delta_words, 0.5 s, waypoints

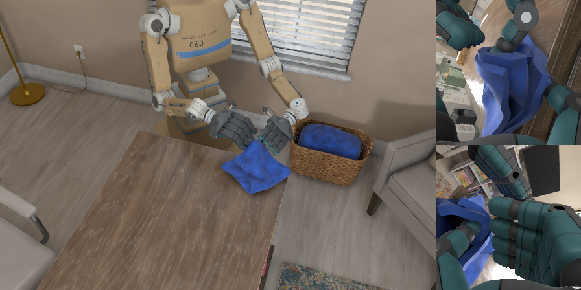R 133 1226 1170, 83 14 -54, -7 -93 -35, 16, tips 0 -56 180, 43 -14 162, 14 -14 162, -14 -14 162, -43 -14 162. L 178 1308 1186, -69 28 -67, -20 82 54, 150, tips 0 55 180, 43 -120 168, 14 -120 168, -14 -120 168, -43 -120 168. Camera 2145, 0 73 68, 100 0 0

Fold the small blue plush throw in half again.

R right 0 open 1t500500500i500500500m500500500r500500500l500500500 L right 5 up 3 away 4 tipnear 7 tipleft 7 open 1t500500500i500500499m500500499r500500499l500500499
